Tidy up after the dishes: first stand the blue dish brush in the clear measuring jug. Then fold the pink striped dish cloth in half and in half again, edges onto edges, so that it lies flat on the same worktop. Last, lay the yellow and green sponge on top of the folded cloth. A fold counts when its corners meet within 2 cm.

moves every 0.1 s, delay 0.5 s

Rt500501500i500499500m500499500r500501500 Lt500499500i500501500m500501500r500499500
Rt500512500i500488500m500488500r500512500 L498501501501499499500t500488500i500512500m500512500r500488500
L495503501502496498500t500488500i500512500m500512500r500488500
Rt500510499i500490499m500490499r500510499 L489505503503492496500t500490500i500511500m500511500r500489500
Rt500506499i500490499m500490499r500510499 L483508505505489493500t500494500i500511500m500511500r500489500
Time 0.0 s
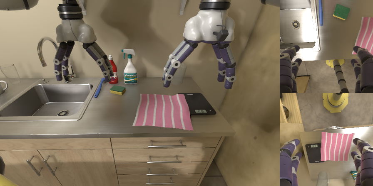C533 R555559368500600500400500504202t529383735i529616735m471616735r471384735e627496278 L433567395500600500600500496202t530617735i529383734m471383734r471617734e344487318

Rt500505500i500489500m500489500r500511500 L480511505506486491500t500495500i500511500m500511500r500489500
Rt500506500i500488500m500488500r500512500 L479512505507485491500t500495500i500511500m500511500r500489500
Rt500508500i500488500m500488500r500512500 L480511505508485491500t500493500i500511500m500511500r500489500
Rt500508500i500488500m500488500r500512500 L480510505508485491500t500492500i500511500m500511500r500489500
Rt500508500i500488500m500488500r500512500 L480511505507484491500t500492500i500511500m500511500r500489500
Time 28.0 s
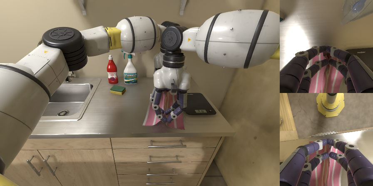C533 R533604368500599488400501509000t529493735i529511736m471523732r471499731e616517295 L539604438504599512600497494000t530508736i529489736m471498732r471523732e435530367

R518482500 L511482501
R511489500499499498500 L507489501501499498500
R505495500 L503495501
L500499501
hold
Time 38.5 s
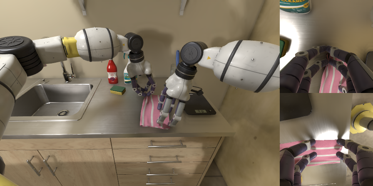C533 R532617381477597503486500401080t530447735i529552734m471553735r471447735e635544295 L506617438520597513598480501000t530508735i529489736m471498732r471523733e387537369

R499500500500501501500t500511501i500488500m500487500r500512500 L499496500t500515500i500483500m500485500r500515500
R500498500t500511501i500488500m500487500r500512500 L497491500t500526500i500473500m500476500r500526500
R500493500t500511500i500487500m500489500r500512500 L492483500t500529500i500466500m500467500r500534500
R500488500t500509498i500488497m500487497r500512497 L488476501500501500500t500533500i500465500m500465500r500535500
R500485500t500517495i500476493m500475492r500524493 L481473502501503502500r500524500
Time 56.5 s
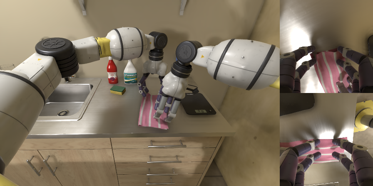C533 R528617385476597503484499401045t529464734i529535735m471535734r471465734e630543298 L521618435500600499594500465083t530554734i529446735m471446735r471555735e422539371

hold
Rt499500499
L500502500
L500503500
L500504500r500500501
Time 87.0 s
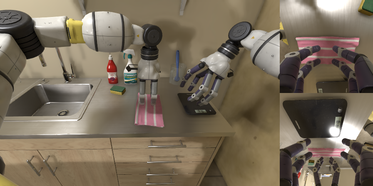C533 R570597404452588500501500400120t530428735i529573735m471572735r471428735e641549293 L510607404500600500505500600045t530535735i529465735m471465735r471535735e399518364

L500514500
L500509500
L500505500
L500502501
hold
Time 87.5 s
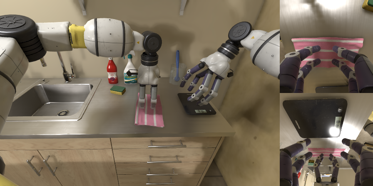C533 R570597404452588500501500400120t530428735i529573735m471572735r471428735e641549293 L510615404500600500506500600045t530535735i529465735m471465735r471535735e399521365

hold
L500500500
hold
L500501500
L500503500
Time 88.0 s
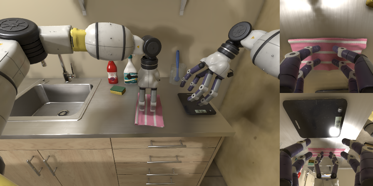C533 R570597404452588500501500400120t530428735i529573735m471572735r471428735e641549293 L510619404500600500506500600045t530535735i529465735m471465735r471535735e399523366

L500503500
L500504500
hold
hold
L500503500t500495500i500505500m500505500r500495500
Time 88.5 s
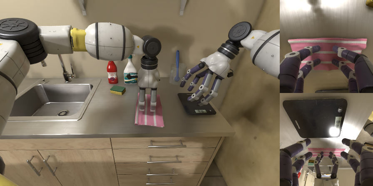C533 R570597404452588500501500400120t530428735i529573735m471572735r471428735e641549293 L510619404500600500506500600045t530535735i529465735m471465735r471535735e399523366

hold
Lt500495500m500505500r500495500
Lt500495500i500504500m500505500r500495500
Lt500495500i500504500m500504500r500495500
Lt500495500i500504500m500504500r500495500
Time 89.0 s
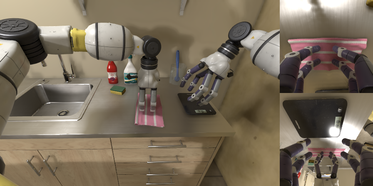C533 R570597404452588500501500400120t530428735i529573735m471572735r471428735e641549294 L510619404500600500506500600044t530535735i529465734m471465734r471535735e399523366

Lt500495500i500504500m500504500r500495500
L500504500t500495500i500504500m500504500r500495500
Lt500495500i500504500m500504500r500495500
L500503500t500495500i500504500m500504500r500496500
Lt500495500i500504500m500504500r500496500
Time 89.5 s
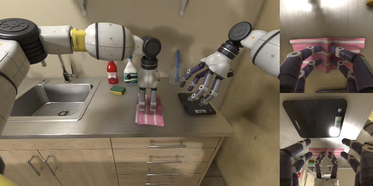C533 R570597404452588500501500400120t530428735i529573735m471572735r471428735e641549293 L510619404500600500506500600028t530526735i529472734m471472734r471527734e399523366

Lt500495500i500504500m500504500r500496500
Lt500496500i500504500m500504500r500496500
Lt500496500i500504500m500504500r500496500
Lt500496500i500504500m500504500r500496500
L499504500t500496500i500504500r500496500
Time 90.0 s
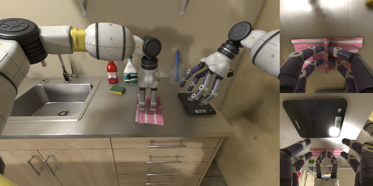C533 R570597404452588500501500400120t530428735i529573735m471572735r471428735e641549293 L510619404500600501506499600014t530518734i529478734m471478734r471520734e399523366

Lt500496500i500504500m500504500r500496500
L499503500t499500500i500500501r500496500
Lt500501500m500504500r500495500
L500504500m500505500r500495500
Lr500499500
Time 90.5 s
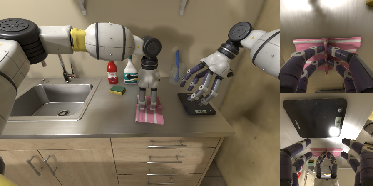C533 R570597404452588500501500400120t530428735i529573735m471572735r471428735e641549293 L510619404500600501506499600003t530511734i529483734m471484734r471514734e399523366

Lt500495498i500507497m500507497r500493497
L499504500t500487494i500519492m500519491r500480491
L500503500t500479490i500530486m500529485r500469484
Lt500478489i500533484m500533483r500466482
Li500532484
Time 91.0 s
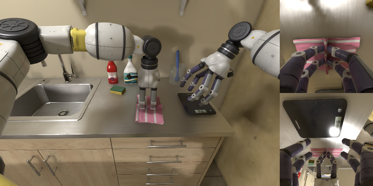C533 R570597404452588500501500400120t530428735i529573735m471572735r471428735e641549294 L510619404500600501506499600003t530512735i529483735m471485735r471512736e399523367

hold
hold
L499500500
L499495500
L500487500
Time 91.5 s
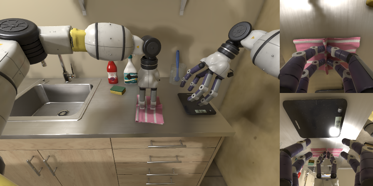C533 R570597404452588500501500400120t530428735i529573735m471572735r471428735e641549293 L510619404500600501506499600000t530510734i529485734m471486735r471512735e398523366

L501478502
L501472508503500500500
L501469514507500500500
L502467522512500499500
L503466529515500499500
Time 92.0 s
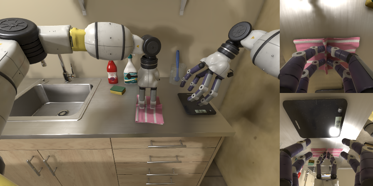C533 R570597404452588500501500400120t530428735i529573735m471572735r471428735e641549293 L510617404500600500506500600000t530510734i529485734m471486735r471512735e398523366

L502468531516500499500
L503468532516500499500e500480490
L503470529515500499500e500481490
L502474525513500499500
L502482518510500499500
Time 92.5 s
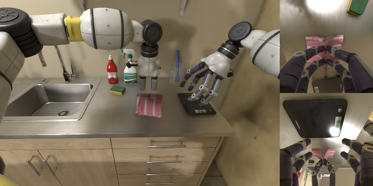C533 R570597404452588500501500400120t530428735i529573735m471572735r471428735e641549294 L510601412501599513506487599000t530510734i529485734m471486735r471512735e398516364

L501490511507500500500
L501495505
hold
hold
hold
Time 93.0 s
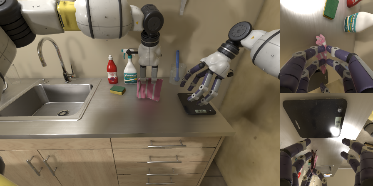C533 R570597404452588500501500400120t530428735i529573735m471572735r471428735e641549294 L511585429502593536506464593000t530510734i529485734m471486734r471512735e398507359

hold
hold
hold
hold
hold
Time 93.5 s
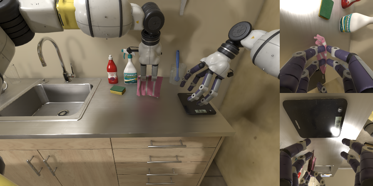C533 R570597404452588500501500400120t530428735i529573735m471572735r471428735e641549293 L512583431502591540506460591000t530510734i529485734m471486734r471512735e398506358

hold
hold
hold
hold
hold
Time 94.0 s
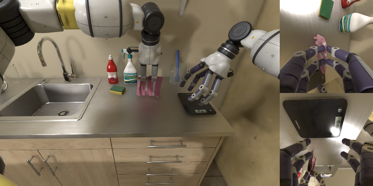C533 R570597404452588500501500400120t530428735i529573735m471572735r471428735e641549293 L512583431502591540506460591000t530510734i529485734m471486734r471512735e398506358

hold
hold
hold
hold
hold
